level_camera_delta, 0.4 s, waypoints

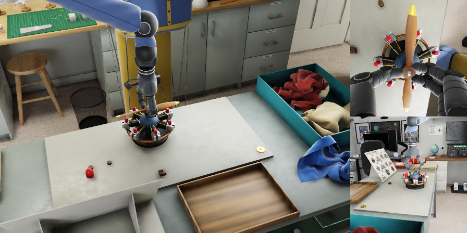R -115 873 1145, -2 100 6, -34 -6 94, 18, tips 0 -23 158, 15 18 161, -15 17 160. Base. Camera 1014, -1 62 78, 100 1 0

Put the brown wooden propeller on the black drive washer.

R500505501500500500485t500503499i500497499m500497499 B500500500
